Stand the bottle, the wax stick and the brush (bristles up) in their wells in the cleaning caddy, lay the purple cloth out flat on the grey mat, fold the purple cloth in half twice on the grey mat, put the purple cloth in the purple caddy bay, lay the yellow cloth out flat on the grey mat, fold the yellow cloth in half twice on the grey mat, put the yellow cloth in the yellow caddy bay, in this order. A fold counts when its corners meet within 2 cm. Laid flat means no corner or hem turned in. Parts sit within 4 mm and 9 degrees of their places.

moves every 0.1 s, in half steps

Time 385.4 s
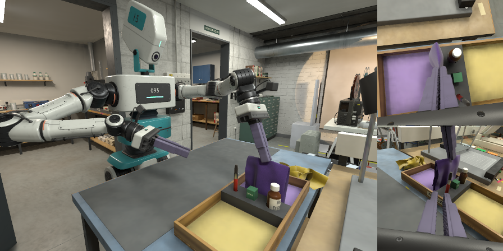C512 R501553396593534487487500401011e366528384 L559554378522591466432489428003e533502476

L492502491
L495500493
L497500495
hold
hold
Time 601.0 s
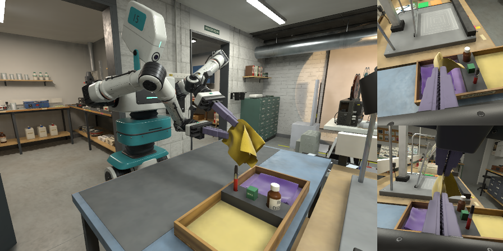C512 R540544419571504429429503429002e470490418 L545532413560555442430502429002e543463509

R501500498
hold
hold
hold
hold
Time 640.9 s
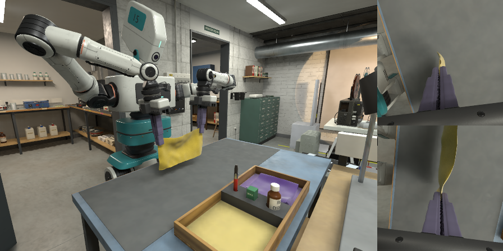C512 R473553420510599510572500430002e401464384 L515552463492599494572501431002e561492530

R501518498 L503518500
R502524494 L504526498
R506530489502500501500 L508532494500500503500
R510534488503500503500 L512532489502500504500
R515532484505502504500 L517530485505500504500
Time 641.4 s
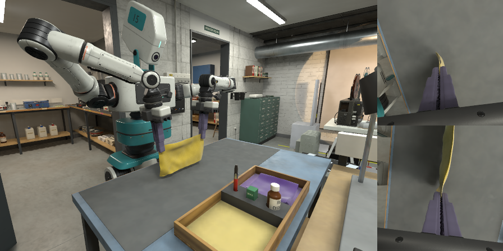C512 R474560418508599512572502430002e404468383 L517560462490599494572503431002e561496530

R517528483505500507500 L520528482505500504500
R519526480506500508500 L521528481505500507500
R523526478508500506500 L522526479506500508500
R522524476508500506500 L523526478508498506500
R520524478506500508500 L523524478508498506500
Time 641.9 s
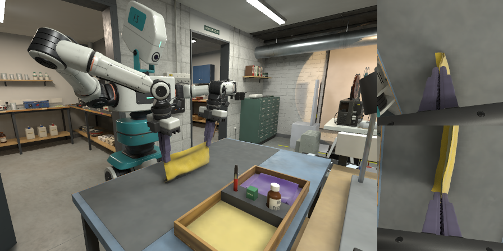C512 R479567413502598518571511431002e412474380 L523566457485599500572511431002e561501525

R522524479508500509500 L523522478508500509500
R523522478508500509500 L523522478508500509500
R525524476508500509500e537522502 L523524478508500509500
R523524478508500509500 L522522476508500509500e492508468
R523522478509500508500 L520522478509500508500
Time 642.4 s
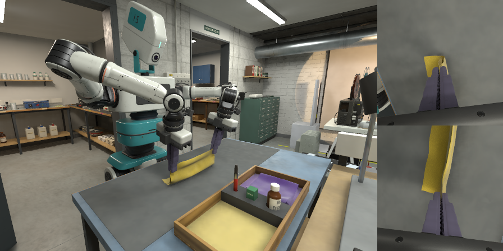C512 R486574406492596527570524432002e422481380 L529574450475596509570525433002e560505517

R523522478509500508500 L520520478509500508500
R520524478510502510500 L521524481510500510500
R520524478510500510500 L522526479510500510500
R522524479508500509500 L522526479508500509500
R522524479508500509500 L522524476508500506500
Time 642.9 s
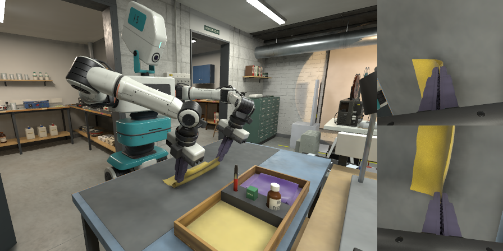C512 R492580401485592535567536435002e433492381 L535580444466593518567537435002e556510507

R523524478506500508500 L523524478508500506500
R524524481506500508500 L525524479508500506500
R520520482505500507500 L522520482506500505500
R517516485503500505500 L517516485505500504500
R512512489503500503500 L510512490503500503500
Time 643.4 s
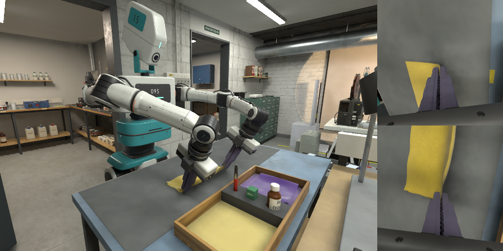C512 R498586395478588541564545438002e445502386 L541586439460588524564546438002e549515494

R505510494502500501500 L508508494502500501500
R503504497
R501502498
hold
hold
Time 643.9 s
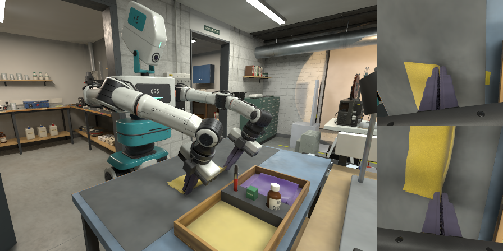C512 R499587394477587543563547438003e447504387 L542587438459588525564547439002e547516492

R500502500500500500519 L500500500502500501519
hold
R501500498
L501500498
hold
